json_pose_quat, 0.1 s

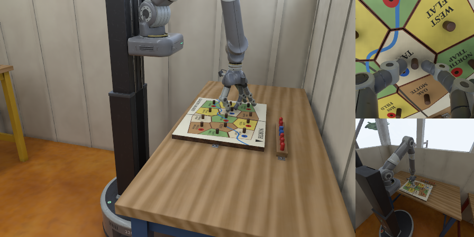R 465 -65 44, 2 0 -100, 67 74 2, 23, tips 0 -25 176, 30 106 170, 0 21 178, -30 108 170. Base. Camera 586 -1352 517, -27 88 -39, 96 29 1
{"arm": {"position": [0.465, -0.065, 0.044], "rotation": [0.007, 0.362, 0.932, 0.005], "gripper": 0.023, "thumb": [0.000, -0.025, 0.176], "index": [0.030, 0.106, 0.170], "middle": [0.000, 0.021, 0.178], "ring": [-0.030, 0.108, 0.170]}, "base": [0.000, 0.000, 0.000]}

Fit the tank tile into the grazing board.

{"arm": {"position": [0.465, -0.065, 0.048], "gripper": 0.031, "thumb": [0.000, -0.028, 0.176], "index": [0.030, 0.119, 0.161], "middle": [0.000, 0.025, 0.178], "ring": [-0.030, 0.122, 0.159]}}
